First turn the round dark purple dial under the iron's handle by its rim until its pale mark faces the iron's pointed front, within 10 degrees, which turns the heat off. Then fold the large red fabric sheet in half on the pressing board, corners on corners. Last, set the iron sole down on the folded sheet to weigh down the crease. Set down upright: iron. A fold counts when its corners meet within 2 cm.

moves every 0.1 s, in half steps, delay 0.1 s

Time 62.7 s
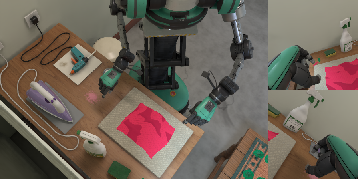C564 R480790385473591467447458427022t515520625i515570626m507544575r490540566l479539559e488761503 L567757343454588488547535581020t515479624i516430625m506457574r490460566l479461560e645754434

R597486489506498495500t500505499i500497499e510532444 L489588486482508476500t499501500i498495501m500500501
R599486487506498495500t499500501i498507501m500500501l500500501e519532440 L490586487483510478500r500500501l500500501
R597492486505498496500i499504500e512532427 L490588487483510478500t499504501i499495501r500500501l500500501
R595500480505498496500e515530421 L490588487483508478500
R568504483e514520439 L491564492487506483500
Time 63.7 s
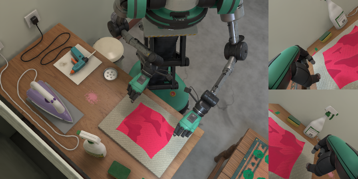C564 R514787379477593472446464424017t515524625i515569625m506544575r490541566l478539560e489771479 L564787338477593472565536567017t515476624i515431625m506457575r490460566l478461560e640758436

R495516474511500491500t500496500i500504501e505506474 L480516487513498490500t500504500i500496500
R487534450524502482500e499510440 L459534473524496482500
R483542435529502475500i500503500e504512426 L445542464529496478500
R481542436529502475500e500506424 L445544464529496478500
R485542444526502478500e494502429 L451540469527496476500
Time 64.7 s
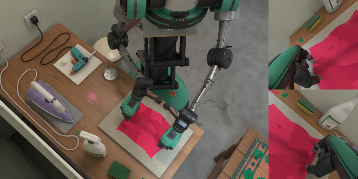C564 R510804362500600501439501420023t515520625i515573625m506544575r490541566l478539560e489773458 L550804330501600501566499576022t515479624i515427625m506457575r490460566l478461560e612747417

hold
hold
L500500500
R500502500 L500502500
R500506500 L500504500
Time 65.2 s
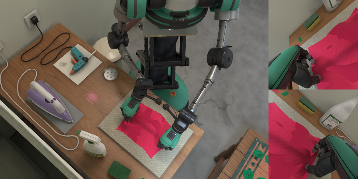C564 R510806362500600501440500420023t515520625i515573625m506544575r490541566l478539560e489773458 L550806329501600500565500576022t515479624i515427625m506457575r490460566l478461560e612746417

R500508500 L500504500
R500508500 L501504502
R500508500 Li499499500
Ri500501500 L500506500
hold
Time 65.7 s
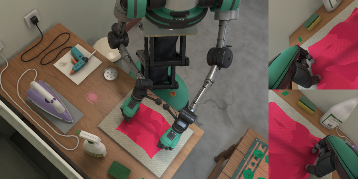C564 R510807362500600500440500420023t515520625i515572625m506544575r490541566l478539560e490773459 L550806330500600500565500576023t515480624i515427625m506457575r490460566l478461560e612746417

R500508500 L500508500
Li500499501
hold
Rt501500500i500501501
hold
Li500498500
hold
Rt501503500i500497500 Lt500497500i500503500
Rt500506500i500494500 Lt500495500i500505500
hold
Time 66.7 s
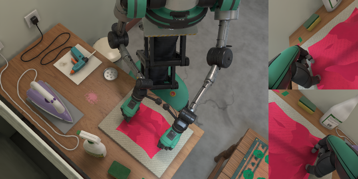C564 R510807362500600500439499420023t515520625i515572626m506544574r490541566l478539560e489773459 L550806330500600499565501576023t515480624i515427625m506457574r490460566l478461560e612746417

Rt500506500i500494500 L503508500t500495500i500506500
R500508503502500499500t500505500i500492500 Lt500495500i500506500
Rt500505500 Lt500495500i500507500
Rt500505500i501491499 L504508502502500499500t500495500i501508499
Rt500505500i501488499 Lt500496500i501509499
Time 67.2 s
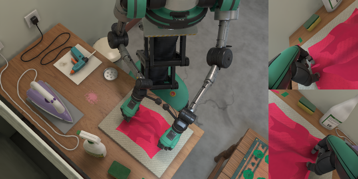C564 R510807361500600499440499420015t515527625i515570627m506544574r490541566l478539560e489773459 L549806329500600499566501575015t515473624i514430626m506457574r490460566l478461560e612746417

Rt500505500 Lt500496500i501510499
Rt500505500i502488499 Lt500496500
Rt500505499i502485498 Lt500496500i501510499
Rt500505500i502485498 Lt500496500i502511499
Rt500505500i502484498 Lt500496500i502511499
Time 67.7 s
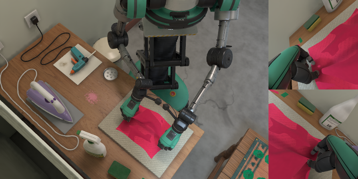C564 R509806361500600499439499420006t515534625i515567628m506544574r490541566l478539560e489773459 L549806329499600499566501575007t515467624i514432627m506457574r490460566l478461560e612746417

Ri502485497 Lt500496500i502513499
R504508505t500505500i502485497 Lt500496500i502514498
R504508505t500506500i502487497 Lt500496500i502515498
Rt500506500 Lt500495500i502515497
R502508503t500507497i502489497 Lt500495500
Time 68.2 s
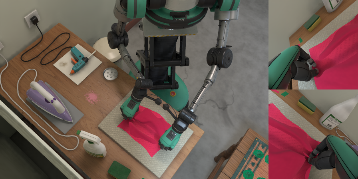C564 R510807362500600499439499420000t515541625i516554626m506544574r490541566l478539560e489773459 L549806329500600499566501575000t515461625i516441627m506457574r490460566l478461560e612746417

Rt502520491i505475490m500500497r500500497l501501498 Lt500494500i501510497
Rt504532482i507464480
Rt505536480i508463478m500500497l501500497 Li501504499
Rm500500497r499500497l501500497 Lt501485494i503519493m500500498r500500498l501500498
Rt507533482m500500497 Lt503472487i506531485m500500497r500500497l501500497
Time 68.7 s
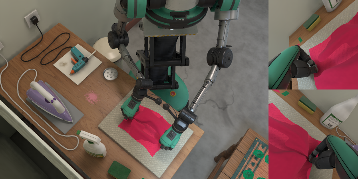C564 R510807362500600500440500420000t513544624i517549625m506544572r491541564l479540558e490773459 L550806330500600500566500575000t515457625i516446626m506457574r490460566l478461560e612746417

Ri507469481m500500497r500500497l500500498 Lt504463480i506539477m500500497
Rt510522488i504484489m500500497r500500497l500500498 Lm500500497r500500497l501500497
Rt510521489m500500497l500500498 Lm500500497r500500497
Ri504483488m500500497r500501497l500501498 Li506530480m500500497l501500498
Rm500500497l500501498 Lt511473485i505521485m500500497r500500497l500500498
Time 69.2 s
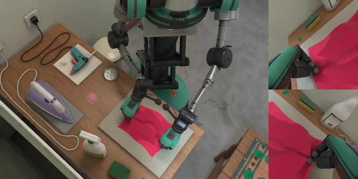C564 R510808362500600500439500420000t509554619i520535619m506546569r490540559l479540554e490773459 L550807330500600500566500575000t508448621i519463620m506455570r490460562l479461556e612746417

Rm500500497r500501498l500501498 Ll500500498
Rm500500497 Lt511474486m500500497r500500497l500500498
Rr499501499l500501499 Lm500500497r500499497l500499498
Rt510521489
Rm500499498r500501499 Lm500500497l500499499
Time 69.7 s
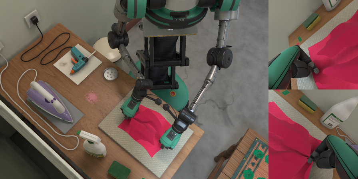C564 R510808362500600500440500420000t509555619i520535619m506547566r490542557l478541552e490773459 L550807330500600500566500575000t508446621i519464620m506453569r491460558l479460553e612746417

Rr500501499 Li504519486r499499499l500499499
Lr499499499
Ll500499499
Lr500498499
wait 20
L500498500t511476487i504518487m500500499
R500498500t509509495i501495496m500499500r500499502l500500501 Lt509488495i501506496m501502500r500501502l500501501
Rt507485503i497519505m500499503r500499504l501497503 L500498500t508514503i498482505m500503503r500501504l501502505
R500496500t505473505i496534507m500496506r500498508l501498507 L500496500t505528504i496467506m500504506r500503507
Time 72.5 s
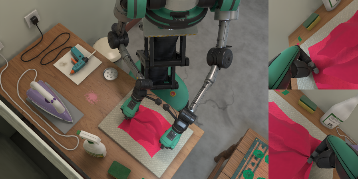C564 R510808362500600500439500420000t508555619i520535619m506547566r490543556l478542551e490773459 L550807330500600500566500575000t508446620i519463620m506452568r490457556l478459551e612746417

Rt504470505i496532506m500498505 Lt505526503r500502508l500501504
R500496500t504471505i496531506m500499505 L500496500t505529504i496469506
Rt505483502i498519501m500500503r500500502l500500502 Lt504515501i498485501l500500502
R499498498t503493501i499514501m500500502r500500502 L500498500i499490500
Ri499510501m500500502l500500501 Li499493500
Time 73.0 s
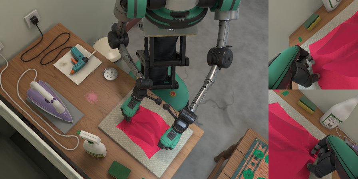C564 R510807362500600500440500420019t513522624i515570625m506544573r490541564l479539558e490773459 L550806330500600500566500576019t513477624i515430625m506456574r490460565l478461556e612746417

R500498500m500500501 L500498500i500498500l500500502
R501496502i499500500 L500496500i500502500
Rt500506499i500496499
R500496500t501513498i502488498m500500498r500500498l500500499 L500496500t500495500i500503500
R500496500t501521495i502481496m500500497r500500497l501500497 L500496500t501491499i501506499m500500498r500499498l501500499
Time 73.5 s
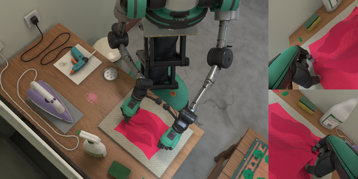C564 R510806362500600500440500420025t515521624i514578625m506544574r490541566l478539559e490773459 L550805330500600500566500575024t515480624i515425625m506456574r490460566l478461559e612746417

R500494500t501520495i502481496m500500497 L500494500t501488498i501509498m500500497r500500497l501500497
R500492500t499489502i499505502m500500502r500500502l500500501 L500492500t500493499i500507499
R500492500m500500502r500500502l500500502 L500492500t499508501i499496501m500500502r500500502l500500501
R500494500r500500502 L500494500r500500502l500500502
Rm500500501r500500501l500500501 Lm500500502
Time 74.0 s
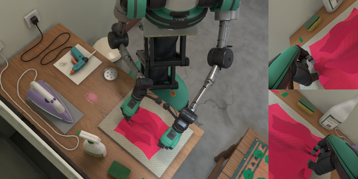C564 R510805362500600500439500420013t515528624i516569625m506544573r490540565l479539558e490773459 L550804329500600500566500575011t515470623i516432624m506456571r490460563l479461557e613746417

R500498500 Lm500500501r500500501l500500501
Lm500500501
hold
R500498500498498501500 L500498500
R496492498497496502500 L497492500497496502500
R489486496495494504500 L492486499496492505500
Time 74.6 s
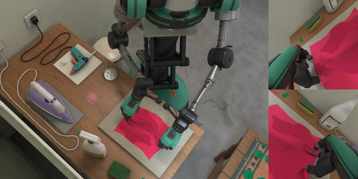C564 R510804362500600500440499420023t515520625i515573626m506543574r490540566l478539559e489773459 L550804329500600500565500576024t515480625i515427625m506456574r490460566l478461559e613746417

R481490492 L486492498496492505500
R479500489498498501500 L485500497498496501500
R485512491 L488512497
R492518496 L496516498e495494494
R497514500 L500512500
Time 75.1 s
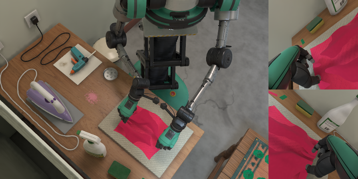C564 R506804360498600498442497418023t515520625i515573626m506543574r490540566l478539559e487772458 L547803329498600498562503578024t515480625i515427625m506456574r490460566l478461559e612747417

L503504500
hold
hold
hold
R500504500 L500502500
R501508502 L500506500
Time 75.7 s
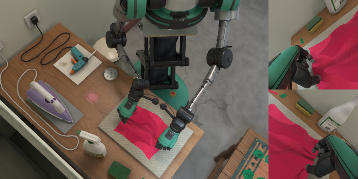C564 R506805360498600498442497418023t515520625i515573626m506543574r490540566l478539559e487772459 L547805329498600498562503578024t515480625i515427625m506456574r490460566l478461559e612746417

R501510502
R500508500 L498504501
R500510500 L500504500
L500506500
hold
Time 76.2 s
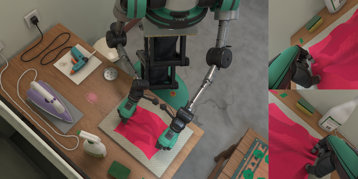C564 R506807360498600497442497418023t514520624i515573626m506543574r490540566l478539559e487772459 L547806329498600498562503578024t515480624i515427625m506456574r490460566l478461559e611746417

Rt501500500 L499506498
Lt501500500
Lt501499500
Rt502500500 L502506499
hold
hold
L502508499t502498500
Rt502500501
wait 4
R499508498502500499500 L499510498502500499500
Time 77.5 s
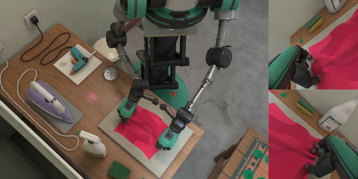C564 R506807360498600498442497418023t515521624i515573626m506543574r490540566l478539559e487773459 L547806329498600498562503578024t515480624i515427625m506456574r490460566l478461559e611746417

hold
R499508498502500499500 L500508500502500499500t502498500
R500508500t502500500 Lt502497500
hold
hold
hold
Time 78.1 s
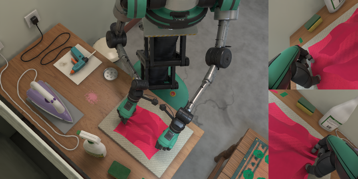C564 R506807360500600499442499418023t515520624i515573626m506543574r490540566l478539559e487773459 L547806329499600499562501578024t515480624i515426625m506456574r490460566l478461559e610745416

R500510500t501505500i500494500 L500510500t501494500i500506500
Rt500505500 Lt501492500i500508500
Ri500493500 Lt501491499i501508499m500500499r500500499
Rt500506500i500492499 Lt502482496i502516496m500500497r500500497l500500497
Ri500492499 L500510497t503475494i503520494l501500497
Rt500507499 Li502515495m500500497r500500497
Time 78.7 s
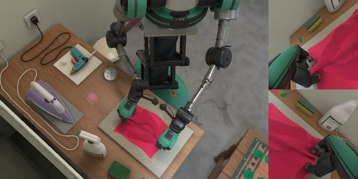C564 R506807360500600498442498418019t514521625i515568626m506543574r490540566l478539559e487773459 L547806329500600499562501578012t514475624i516439624m506456572r490460564l478461558e610745416

Rt500507500 Li501509497m500500497r500500497l501499498
Lt501490497i501506498m500500497l501499498
R497510500500500503500 L500506497m500500497r500500497l500500498
Rt501508498i500496499 Lt501490497i501507498m500500497r500500497l500500498
Rt502515496i502489497m500500498r500500498l501500498 Lt500493498i500505499m500500497l500500498
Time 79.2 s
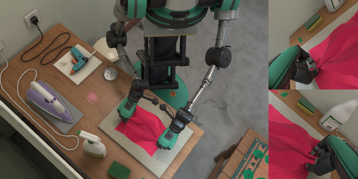C564 R506807360500600499442499418015t514523626i515563625m506543574r490540566l478539559e487773459 L547807329499600499562501578000t516461622i518447622m506456568r490460560l479460554e610745416

Rt502522494i503483495m500500497r500500497 Lt500496499i500502500m500500497r500499497l500499498
Rt502522494i502486495m500500497l501500497 Lt500498500i500500501m500500497l500499498
Rm500500497r500500497 Lt499500501i499498501m500499498
Rt501507498i500498499m500500497r500500497l501500498 Lt500501501i499497501r499498500
Rt500503500i499502501m500500497l501500498 Lt499502501i499497501m500500502r499499501l500500501
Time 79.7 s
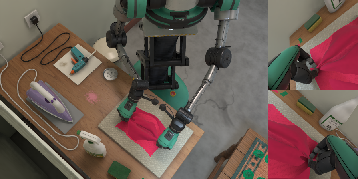C564 R506807360499600499442499418000t515536622i517550622m506544570r490540562l479539556e487773459 L547806329499600499562501578000t516462623i517446623m506456564r491459557l478459552e610745416

Rt500501501i499503502m500500497r500500497l500500498 Li499497501m500501503r499500503l500501503
Rt500500501i499504502m500500497l500500498 Lt499504502i499496502m500501504r500501504
Rt500499501m500500497r500501498l500501499 Lm500500505r500501504l501501504
Ri500502501m500500499 Lm500500505r500500504l501501503
Rm500500501r500501501l500501501 L502510499t499503501i499497501m500500504r500500503l501501503
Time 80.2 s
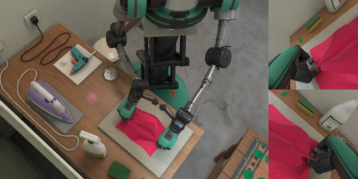C564 R506807360499600498442498418000t516536623i517554624m507544566r490541559l479540554e487773459 L547806329499600499562502578000t516462623i516444625m506456569r490459561l479460555e610745416

Rt500499500i500501501m500500503r500500502l500500502 Lt499502501i500498501
Rm500500503r500500503 Lr500500502
Rt500501500i500498500m500500503l500499502 Lt499499500i500501500m500500501l500500501
Rt500508498i501492497m500500501l500500501 L503508500t500493498i501507498m500500499r500500499l500499500
Rt501515495i502486494m500500498r499501498l500500499 Lt501486495i502513495m500500497r500500497l500499498
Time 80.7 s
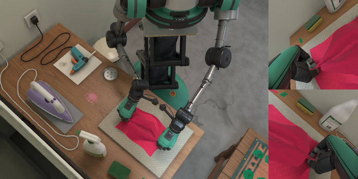C564 R506807360499600498442498418000t515535623i517554625m507544570r490541562l479540556e487773459 L547806329499600499562502578000t516462624i516444625m506456572r490459565l479461558e610745416

R499506498t501516495i502486494m500500497l501501498 L502506499t501484494i503516494
Rm500500497r500500497 Lm500500497r500500497l501499498
R499506498m500500497r500501497l501501498 Lm500500497r500500497l501499498
Rm500500497l500500498 Lt501484494i502514494m500500497l500499498
Rt502516494m500500497r500501497l500500498 Lm500500497r500499497l500500498
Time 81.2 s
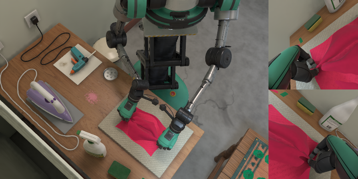C564 R506807360499600499442498418000t515537623i517551624m507544566r490542559l479541553e487773459 L547806329499600499562501578000t516461624i517447624m506456568r490459560l479459555e610745416

R499506498m500501498l500500498 Lm500500497l500500498
Rm500501498r500501498 Li502515494m500500497r500499497l500499498
Rl500501499 Lm500499498l500499498
Lt501483494m500499498r500499498
Ri503487494 Li502515493l500500499
hold
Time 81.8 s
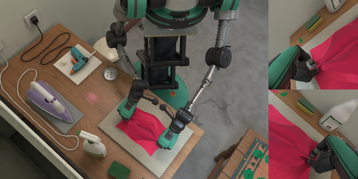C564 R506807360499600499442498418000t515537623i517551624m507545563r490543556l478542551e487773459 L547806329499600499562501578000t516461624i518447625m507455563r490458556l478458552e610745416

hold
hold
Ri497489495
hold
hold
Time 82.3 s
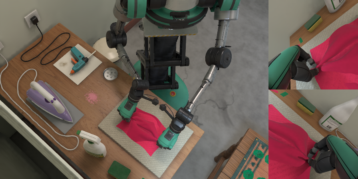C564 R506807360499600499442498418000t515537623i522549623m507545563r490543556l478542551e487773459 L547806329499600499562501578000t516460624i518446625m507455563r490458556l478458551e610745416

Rt504516495
hold
hold
Ri502487494
hold
Rt505516494
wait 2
R497490500 L502490499e509494495
R497474500498500501500 L500472497498500501500e524490492
R496448495489500509500 L498448494489500509500e542500498
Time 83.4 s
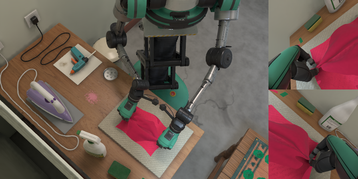C564 R506806360499600499442498418000t512538623i517550624m507545563r490543556l478542551e487773459 L547805329499600499562501578000t517460624i518446625m507455563r490458556l478458551e611745416

R496434495479500516500 L496436495479500516500e550514512
R493428490473500521500 L494430492473500521500e546518517
R490434487471500522500 L490434487471500522500
R485450481471500522500 L484450479471500522500
R481466475471500522500 L481466475471500522500
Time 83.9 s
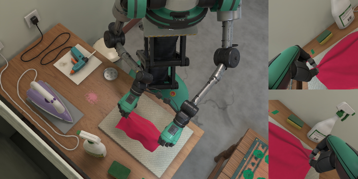C564 R504791357486597482444477421000t512538623i517550624m507545563r490543556l478542551e485772459 L545791326486597482561523576000t517460624i518446625m507455563r490458556l478458551e621747418

R477478470470500520500 L478478469470500520500
R476482468470500520500 L477482467470500520500
R476484465471500522500 L475486464471500522500
R476486465473500521500 L474488467473500521500
R483494478483498513500 L486494478481498512500
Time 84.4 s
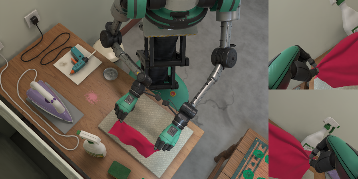C564 R497783348467584457452445431000t512538623i517550624m507545563r490543556l478542551e480771458 L538783317467584457553554565000t517460624i518446625m507455563r490458556l478458551e619750420

R494498492 L494498492
L500500500
hold
hold
L500500500
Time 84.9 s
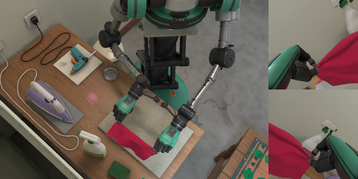C564 R495783346464580452455440434000t512538623i517550624m507545563r490543556l478542551e479770458 L536782315465581452551559563000t517460624i518446625m507455563r490458556l478458551e616750420

hold
hold
hold
hold
hold
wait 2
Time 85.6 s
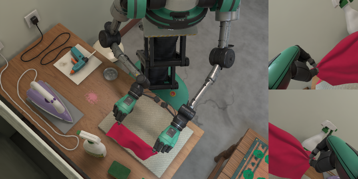C564 R495783346464580452455440434000t512538623i517550624m507545563r490543556l478542551e479770458 L536783315465581452551559563000t516460624i518446625m507455563r490458556l478458551e616750420

hold
hold
hold
hold
hold
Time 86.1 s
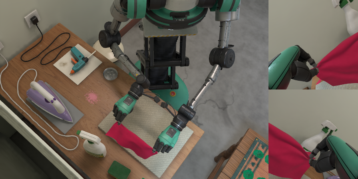C564 R495783346464580452455440434000t512538623i517550624m507545563r490543556l478542551e479770458 L536783315465581452551559563000t516460624i518446625m507455563r490458556l478458551e616750420

hold
hold
hold
hold
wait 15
R502502503498500501500 L502502503498500501500
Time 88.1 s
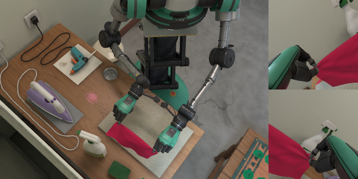C564 R495783346464580452455440434000t512538623i517550624m507545563r490543556l478542551e479770458 L536783315465581452551559563000t516460624i518446625m507455563r490458556l478458551e616750420

R513510517492502503500 L512510519492500506500
R525518536488502507500 L525518536487502510500
R536518550486500508500 L537520552487502510500
R544512557490500507500e503500533 L542514558490500507500
R545514559495500504500 L543516560
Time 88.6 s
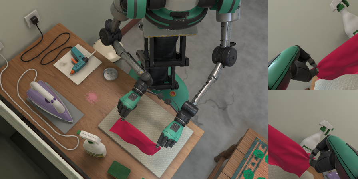C564 R501786353460574446457433439000t512538623i517550624m507545563r490543556l478542551e480771463 L542785322460575447547567558000t516460624i518446625m507455563r490458556l478458551e623756426

R542520558 L541520557
R540528555 L540528555
R540532552 L539532554500502503500
R538538549 L536538550
R535542546 L533542546
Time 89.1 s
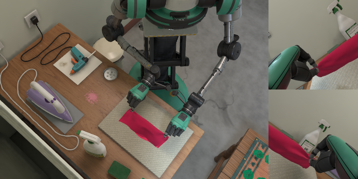C564 R510791366459573445458432440000t512538623i517550624m507545563r490543556l478542551e483771471 L551791335459573446546568557000t516460624i518446625m507455563r490458556l478458551e634763441

R529542541 L528544539
R525540536500500500500 L524540535
R522536529 L520536530
R518530524 L518528527
R511516514 L509516515
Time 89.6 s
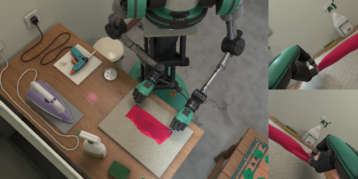C564 R518802376459573445458432440000t512538623i517550624m507545563r490543556l478542551e486771476 L559802345458573446546568557000t516460624i518446625m507455563r490458556l478458551e641764449

R505506506 L504506505
hold
hold
hold
hold
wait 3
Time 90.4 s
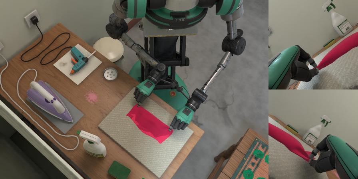C564 R520804377459573445458432440000t512538623i517550624m507545563r490543556l478542551e487771476 L560803346458573446546568557000t516460624i518446625m507455563r490458556l478458551e642764450

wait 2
R500498500 L501498502
R501498502t504511496i501492496m500500502r500499501l500500501 Lt500488495i501511495m500500502r500500501l500500501
R501496502t503500499i499504500m500498504r500498504l500499503 L501498502t499501499i499500499m500503504r500503503
Rt503491501i498515502m500500507r500499506l500499505 L501496502t499511500i498489500m500501509r500502506l501502504
R501496502t503488502i498517502m500499509r500498508l501498507 L502496503t499514501i498487501m500501509l501502507
R505496506t502489502 L504494505t499513501i498487501r500500504l501502506
